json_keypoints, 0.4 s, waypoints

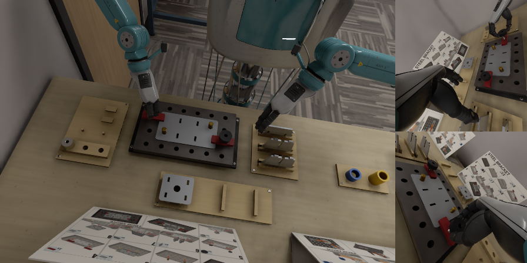R 307 -326 95, 0 0 -100, 91 41 0, 32, tips 15 22 124, 20 70 126, 3 69 126. L 347 32 198, 0 0 -100, -76 65 0, 83, tips 15 2 125, 24 -96 125, 7 -96 125. Base. Camera 766 -187 800, -49 2 -87, -12 99 10
{"right": {"points": [307.1, -326.9, 215.5, 282.8, -337.1, 95.5, 330.6, -315.6, 95.5], "thumb": [15.5, 22.2, 124.3], "index": [20.3, 70.3, 125.5], "middle": [3.1, 69.1, 125.6]}, "left": {"points": [346.6, 31.7, 318.0, 307.2, 65.2, 198.0, 385.9, -1.9, 198.0], "thumb": [15.3, 2.4, 124.6], "index": [23.8, -95.9, 125.3], "middle": [6.8, -96.3, 125.1]}, "base": [0.0, 0.0, 0.000]}

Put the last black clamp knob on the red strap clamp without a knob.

{"right": {"points": [306.7, -326.0, 207.3, 289.2, -333.2, 87.3, 323.5, -317.7, 87.3], "thumb": [17.5, 56.2, 112.3], "index": [19.8, 46.0, 117.5], "middle": [4.1, 56.2, 121.3]}, "left": {"points": [346.8, 31.7, 318.1, 307.4, 65.2, 198.1, 385.9, -1.8, 198.1], "thumb": [15.4, 2.3, 124.6], "index": [23.8, -96.1, 125.3], "middle": [6.8, -96.5, 125.1]}, "base": [-0.1, -0.2, 0.000]}
